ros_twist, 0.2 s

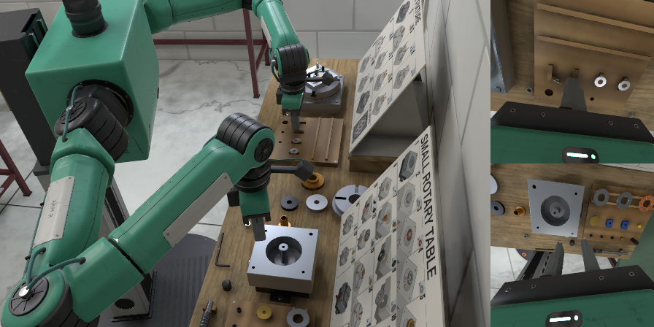R 377 -421 203, 0 0 -100, 3 -100 0, 30. L 495 72 42, 0 0 -100, -26 -97 0, 0. Base. Camera 410 -1024 906, -5 74 -67, 99 -4 -12

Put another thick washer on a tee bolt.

right_twist: {linear: {x: 0.000, y: 0.000, z: 0.000}, angular: {x: 0.00, y: 0.00, z: 0.00}}
right_gripper: {position: 0.030}
left_twist: {linear: {x: 0.000, y: 0.000, z: 0.000}, angular: {x: 0.00, y: 0.00, z: 0.00}}
left_gripper: {position: 0.000}
cmd_vel: {linear: {x: 0.000, y: 0.000}, angular: {z: 0.00}}
